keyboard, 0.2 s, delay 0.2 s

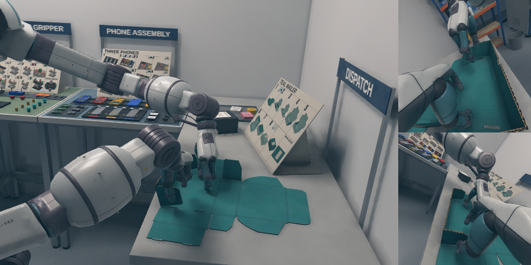R -38 541 943, 7 99 16, 43 -17 89, 33, tips 23 21 152, 22 93 153, 9 55 79. L 40 580 1075, 1 100 -2, -22 2 98, 38, tips 22 -19 146, 21 -100 149, 9 -54 93. Base. Camera 1447, 1 36 93, 100 -4 0

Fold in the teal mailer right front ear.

R> a4 r2 w18 i1 q6 x2 L> index -1 -1 1
